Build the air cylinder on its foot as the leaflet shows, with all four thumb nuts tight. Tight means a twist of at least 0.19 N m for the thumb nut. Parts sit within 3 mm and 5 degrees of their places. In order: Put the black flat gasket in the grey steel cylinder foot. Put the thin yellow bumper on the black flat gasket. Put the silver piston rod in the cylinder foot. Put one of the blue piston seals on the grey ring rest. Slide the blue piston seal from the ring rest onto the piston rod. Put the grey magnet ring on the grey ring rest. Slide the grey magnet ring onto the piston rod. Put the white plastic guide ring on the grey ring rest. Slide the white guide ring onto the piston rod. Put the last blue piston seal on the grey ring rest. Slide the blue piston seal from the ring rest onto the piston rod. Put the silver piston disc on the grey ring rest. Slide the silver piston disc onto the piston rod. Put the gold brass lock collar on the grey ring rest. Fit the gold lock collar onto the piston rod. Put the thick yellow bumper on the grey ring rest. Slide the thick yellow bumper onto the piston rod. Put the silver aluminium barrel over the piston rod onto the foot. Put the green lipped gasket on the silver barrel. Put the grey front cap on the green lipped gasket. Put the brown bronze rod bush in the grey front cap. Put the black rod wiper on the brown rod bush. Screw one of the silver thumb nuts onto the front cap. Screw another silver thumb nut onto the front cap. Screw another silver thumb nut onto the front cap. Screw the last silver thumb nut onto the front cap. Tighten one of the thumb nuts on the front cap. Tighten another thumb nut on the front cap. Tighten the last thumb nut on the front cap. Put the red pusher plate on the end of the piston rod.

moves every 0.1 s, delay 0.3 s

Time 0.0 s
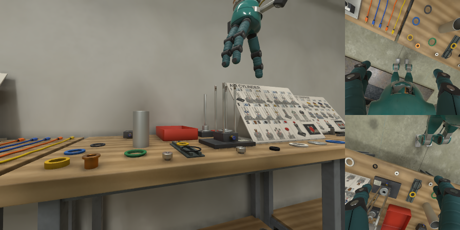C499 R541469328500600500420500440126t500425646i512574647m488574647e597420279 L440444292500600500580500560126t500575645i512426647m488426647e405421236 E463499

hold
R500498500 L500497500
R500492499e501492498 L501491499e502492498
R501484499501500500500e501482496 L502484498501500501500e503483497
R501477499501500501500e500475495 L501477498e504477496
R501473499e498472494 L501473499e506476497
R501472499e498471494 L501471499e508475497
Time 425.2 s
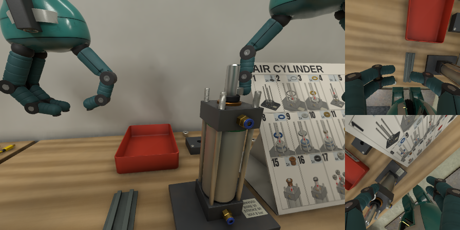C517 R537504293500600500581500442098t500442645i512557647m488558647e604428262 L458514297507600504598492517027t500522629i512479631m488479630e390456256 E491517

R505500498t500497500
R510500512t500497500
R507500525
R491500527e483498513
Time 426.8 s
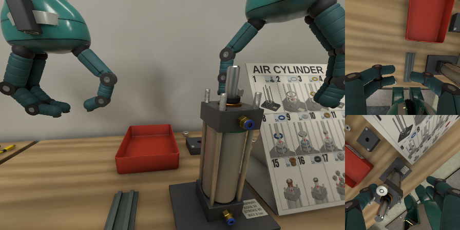C517 R531505296500600500582500442101t500439645i512557647m488558647e598428267 L458514297507600504598492517027t500522629i512479631m488479630e390456256 E491517

R507500490
R504500487
R501500485e503496494
R496499485
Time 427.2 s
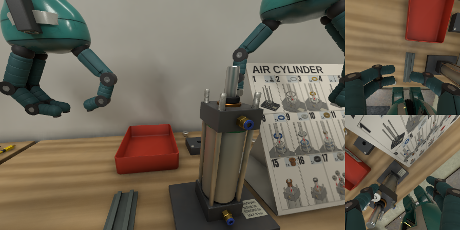C517 R536505295500600500582500442100t500441645i512558647m488558647e603429264 L458514297507600504598492517027t500522629i512479631m488479630e390456256 E491517

R493499488
R498499493t500498500
R505500497
hold
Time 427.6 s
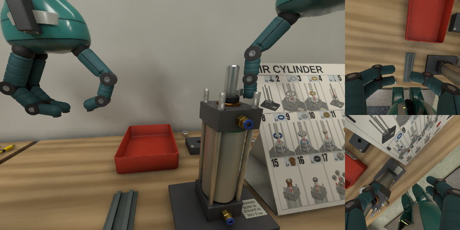C517 R536505289500600500582500442097t500444646i512557647m488558647e603428262 L458514297507600504598492517027t500522629i512479631m488479630e390456256 E491517

R502500500t500499500
hold
hold
hold
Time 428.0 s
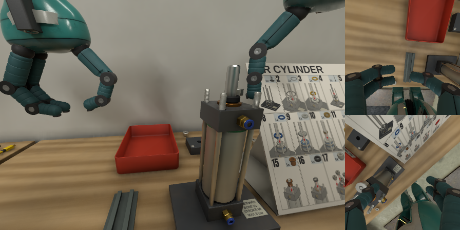C517 R537505288500600500582500442098t500442646i512558647m488558647e605428261 L458514297507600504598492517027t500522629i512479631m488479630e390456256 E491517

R503499513
R504499526500501499500
R492501529
R477503522500500500500
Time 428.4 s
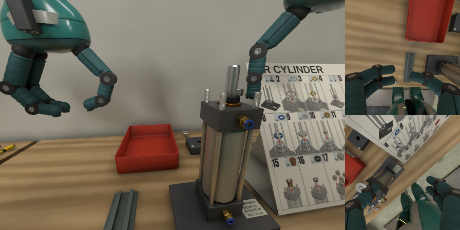C517 R537505288500600500582500442099t500442646i512558647m488558647e605428262 L458514297507600504598492517027t500522629i512479631m488479630e390456256 E491517

R471502503
R475500486e483490505
R490499483
R503499490
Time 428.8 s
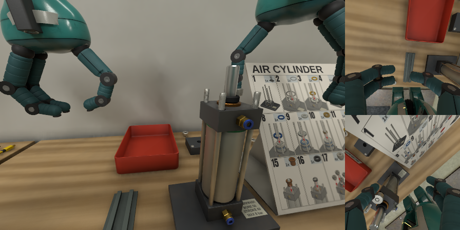C517 R532505299500600499581499442099t500442646i512557647m488558647e596428268 L458514297507600504598492517027t500522629i512479631m488479630e390456256 E491517

R508499501
R508499507t500501500
R510499508t500503500
R512500505
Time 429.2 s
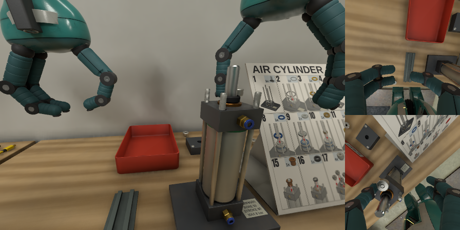C517 R528505294500600500581500442102t500439646i512558647m488558647e596426268 L458514297507600504598492516027t500522629i512479631m488479630e390456256 E491517

R513500501t500504500
R513500497
R511500493t500504500
R508500489
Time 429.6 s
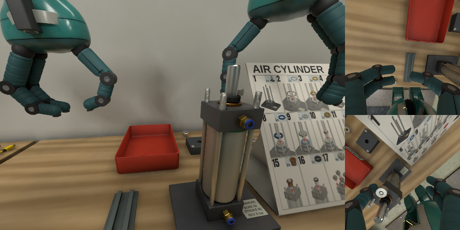C517 R533504296500600500581500442101t500439645i512558647m488558647e599428266 L458514297507600504598492517027t500522629i512479631m488479630e390456256 E491517

R504499487
R500499486
R495500486
R493500488
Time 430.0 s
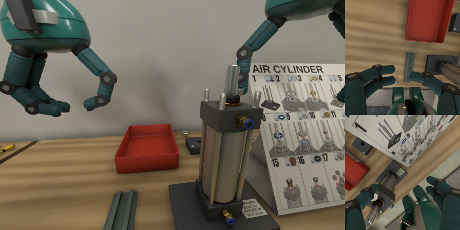C517 R537504293500600500581500441098t500442645i512558647m488558647e603428263 L458514297507600504598492517027t500522629i512479631m488479630e390456256 E491517

R499500492t500498501
R505499498t500498501
R509499513t500498500
R507499526
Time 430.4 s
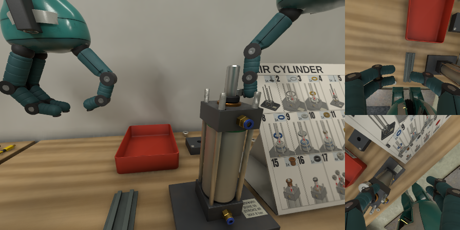C517 R536504288500600500581500442097t500443645i512558647m488558647e604428262 L458514297507600504598492517027t500522629i512479631m488479630e390456256 E491517

R492500528e485498512
R476501521
R470501502
R475501486
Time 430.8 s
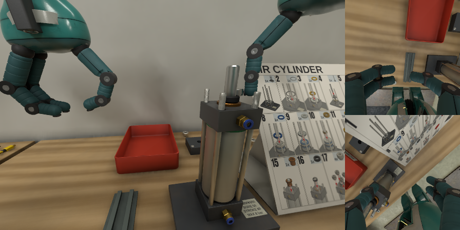C517 R538504295500600500581500442100t500441646i512558647m488558647e602429264 L458514297507600504598492517027t500522629i512479631m488479630e390456256 E491517

R490500484
R503500491
R507501501
R507501507
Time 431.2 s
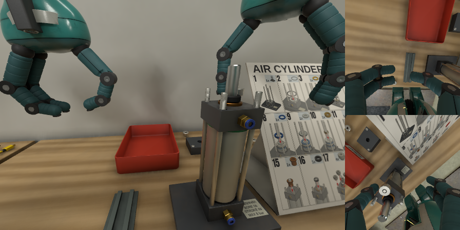C517 R527504294501600500582499442100t500441646i512558647m488558647e595426268 L458514297507600504598492517027t500522629i512479631m488479630e390456256 E491517

R509501508t500504501
R511500507
R513500502t500505501
R514500497
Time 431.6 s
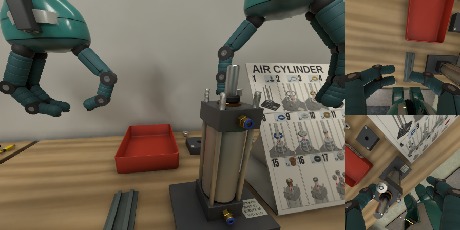C517 R530504295500600500581500442102t500438645i512558647m488558647e597427267 L458514297507600504598492517027t500522629i512479631m488479630e390456256 E491517

R512500492t500504501
R509499489t500505501
R504499487t500505500
R499500486e502496495
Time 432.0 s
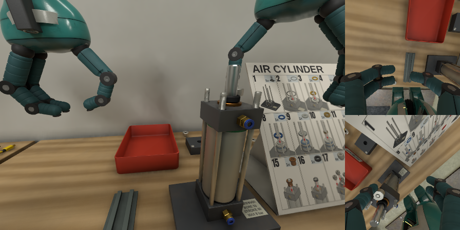C517 R535505296500600500581500442101t500439645i512558647m488558647e602429265 L458514297507600504598492517027t500522629i512479631m488479630e390456256 E491517

R494501486e499494497
R493501489t500499500
R499501493t500497500
R506499499t500497500
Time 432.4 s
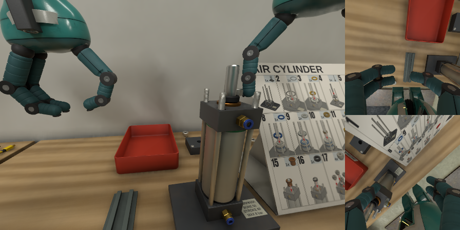C517 R536505290500600500581500441096t500445646i512558647m488558647e603427262 L458514297507600504598492517027t500522629i512479631m488479630e390456256 E491517

R510499514t500497500
R507500527
R492499529
R477499521
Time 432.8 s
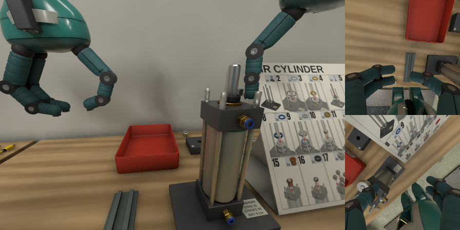C517 R537504289500600500581500442098t500442646i512558647m488558647e604428262 L458514297507600504598492517027t500522629i512479631m488479630e390456256 E491517

R471499502
R475500485e482491506
R489500483
R502500490
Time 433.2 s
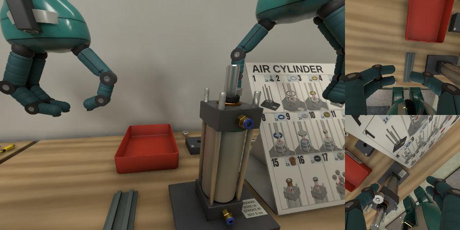C517 R532504299500600499581499442099t500441646i512558647m488558647e596428268 L458514297507600504598492517027t500522629i512479631m488479630e390456256 E491517

R507500499
R508500506
R510500508t500503500
R512501506t500504500
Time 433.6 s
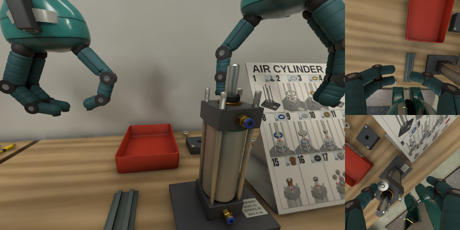C517 R528504294500600500581500442101t500439646i512558647m488558647e596426268 L458514297507600504598492517027t500522629i512479631m488479630e390456256 E491517

R514502502
R513501499t500505501
R511501494
R508500490
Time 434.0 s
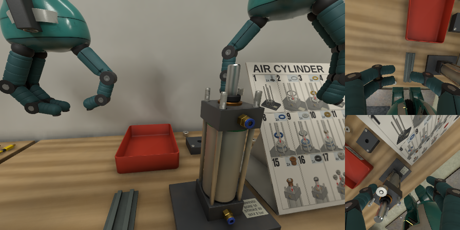C517 R532504296500600500581500442101t500439645i512558647m488558647e599428266 L458514297507600504598492517027t500522629i512479631m488479630e390456256 E491517

R504500488
R501500486t500502500
R496500485
R492500487
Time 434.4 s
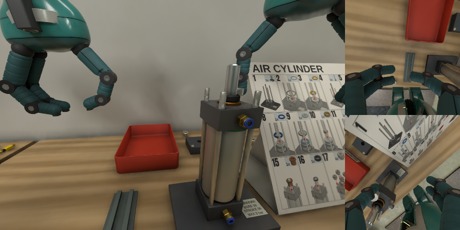C517 R537504294500600500581500441098t500442646i512558647m488558647e603428263 L458514297507600504598492517027t500522629i512479631m488479630e390456256 E491517

R498500492t500498500
R505500496t500497500
R506500498
hold
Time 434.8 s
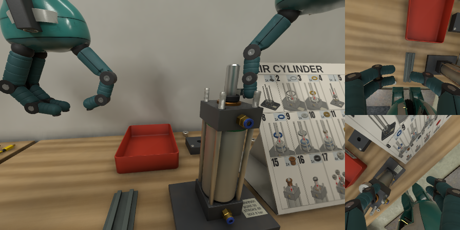C517 R535505288500600500581500442096t500444646i512558647m488558647e603428263 L458514297507600504598492517027t500522629i512479631m488479630e390456256 E491517

hold
hold
hold
R504499515e499498500
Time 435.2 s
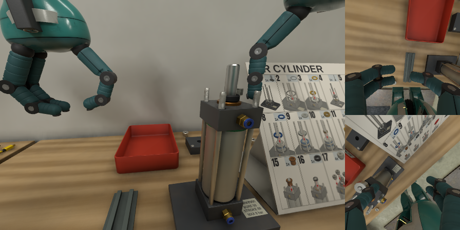C517 R537505287500600500581500442099t500442646i512558647m488558647e605428262 L458514297507600504598492517027t500522629i512479631m488479630e390456256 E491517

R506499528
R492500528
R476501520
R469501503
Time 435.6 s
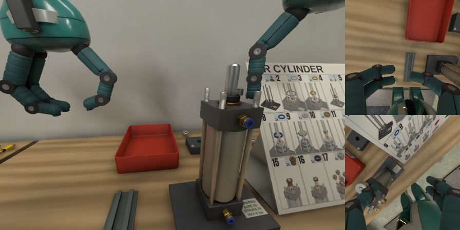C517 R538504292500600500581500442099t500442646i512558647m488558647e604428262 L458514297507600504598492517027t500522629i512479631m488479630e390456256 E491517

R472501488
R488500485
R503500491501500501500
R509500500
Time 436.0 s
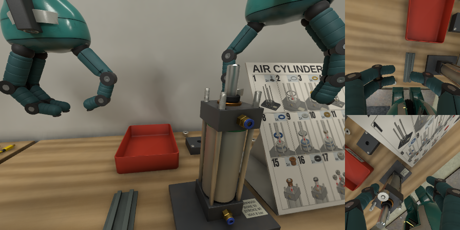C517 R529505297501600499581499442099t500442646i512558647m488558647e594427269 L458514297507600504598492517027t500522629i512479631m488479630e390456256 E491517

R508500506t500499500
R509500507t500501500
R511500505
R513500502
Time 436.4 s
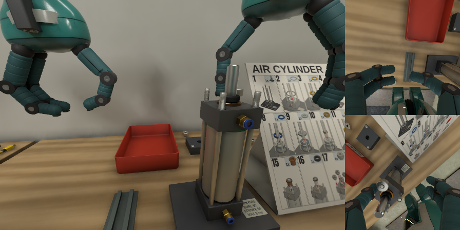C517 R529505295500600501582501442101t500440646i512558647m488558647e596427268 L458514297507600504598492516027t500522629i512479631m488479630e390456256 E491517

R513500498t500503500
R511500494
R509501490t500505501e507498492
R506500486
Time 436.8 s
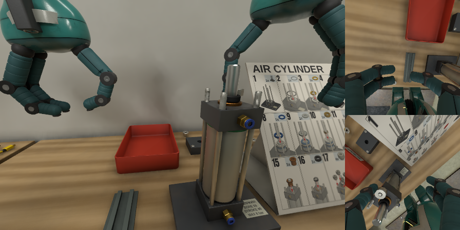C517 R533505296500600500581501442102t500439645i512558647m488558647e600428266 L458514297507600504598492517027t500522629i512479631m488479630e390456256 E491517

R501500484
R495500483t500504500
R492499484
R498499491t500499500
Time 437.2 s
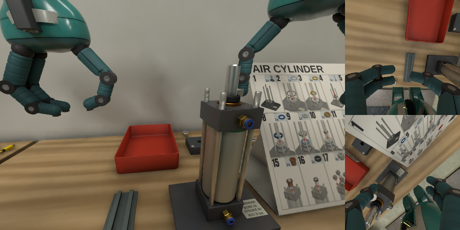C517 R537505293500600501580501441100t500441646i512558647m488558647e603428262 L458514297507600504598492517027t500522629i512479631m488479630e390456256 E491517

R506500499t500497500
R510501514
R507500528
R491500530
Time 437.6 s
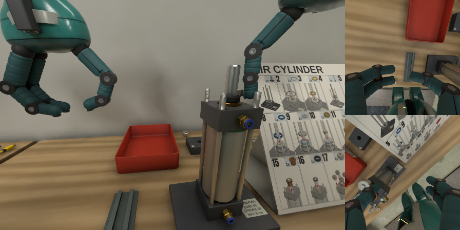C517 R536505288500600501581500442097t500443646i512558647m488558647e605428261 L458514297507600504598492517027t500522629i512479631m488479630e390456256 E491517

R476499522
R471499502e474491513
R475499485
R489499482
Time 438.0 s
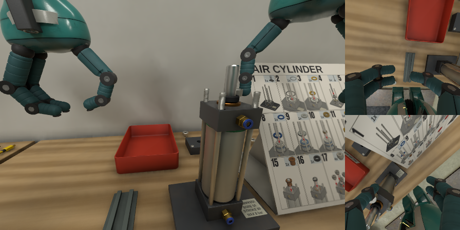C517 R535505298500600500581500442099t500441646i512558647m488558647e599429267 L458514297507600504598492517027t500522629i512479631m488479630e390456256 E491517

R503500490
R508500500
R508501507
R509501509
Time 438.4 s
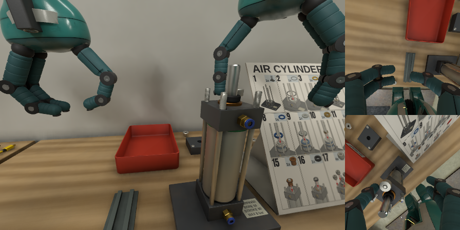C517 R528504294500600500581500442099t500441646i512558647m488558647e595426268 L458514297507600504598492516027t500522629i512479631m488479630e390456256 E491517

R512500506
R513500502t500504501
R513501498t500504500
R511501493
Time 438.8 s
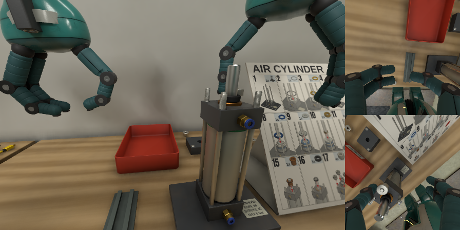C517 R531504296500600500582500442101t500439645i512558647m488558647e598427266 L458514297507600504598492517027t500522629i512479631m488479630e390456256 E491517

R508500490
R504500487t500503500
R500500485
R495500484
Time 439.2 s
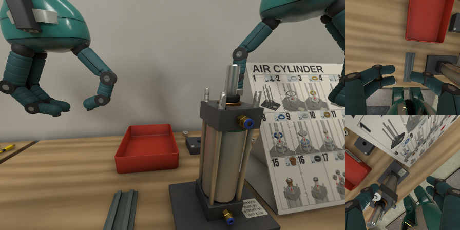C517 R536505295500600500581501442100t500441645i512558647m488558647e602428264 L458514297507600504598492517027t500522629i512479631m488479630e390456256 E491517

R492499487t500499501
R498499492t500497500
R506500498
R510500513
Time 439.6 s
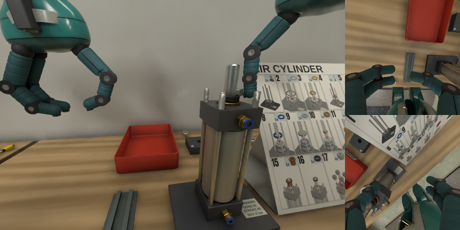C517 R536505289500600500581500441096t500444645i512558647m488558647e603428263 L458514297507600504598492517027t500522629i512479631m488479630e390456256 E491517

R507500525t500499500e497502504
R491500528e482497513
R474500521
R470499502
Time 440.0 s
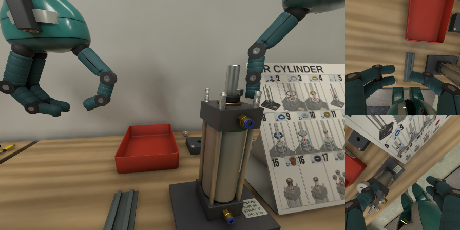C517 R538505291500600500581500442099t500442646i512558647m488558647e604429262 L458514297507600504598492517027t500522629i512479631m488479630e390456256 E491517

R476499485
R491499483
R504500490
R508501501
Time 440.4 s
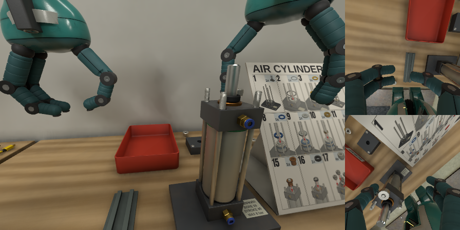C517 R529504296500600500581500442099t500441646i512558647m488558647e595426268 L458514297507600504598492517027t500522629i512479631m488479630e390456256 E491517

R509502508
R511501510
R513501508t500504501
R514501503t500505501
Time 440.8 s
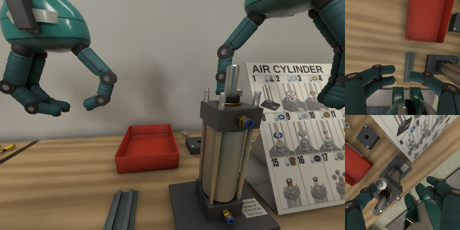C517 R529504294500600501582501442102t500438645i512558647m488558647e597427267 L458514297507600504598492517027t500522629i512479631m488479630e390456256 E491517

R513502498
R510501493t500504501
R508501490t500505501
R505500487t500505500
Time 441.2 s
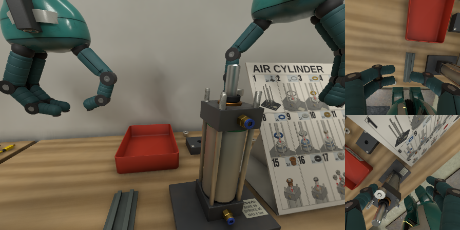C517 R534505296500600500581501442101t500439645i512558647m488558647e600428265 L458514297507600504598492517027t500522629i512479631m488479630e390456256 E491517

R500500485
R494500484
R492500486e496494499
R498500492t500497500
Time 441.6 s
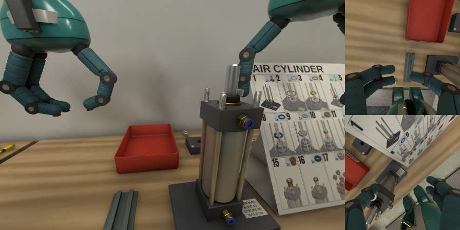C517 R537505292500600501581501441097t500444646i512558647m488558647e603428263 L458514297507600504598492517027t500522629i512479631m488479630e390456256 E491517

R506500496t500497500
Rt500497500
hold
R500500500
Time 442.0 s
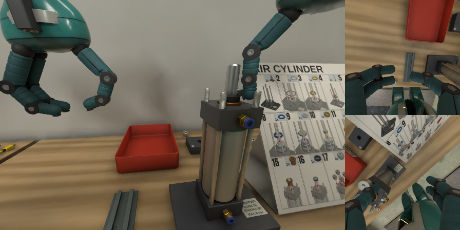C517 R536505288500600500581500442097t500444646i512558647m488558647e604427262 L458514297507600504598492517027t500522629i512479631m488479630e390456256 E491517

Rt500499500
R501500502
R506500515
R507499528
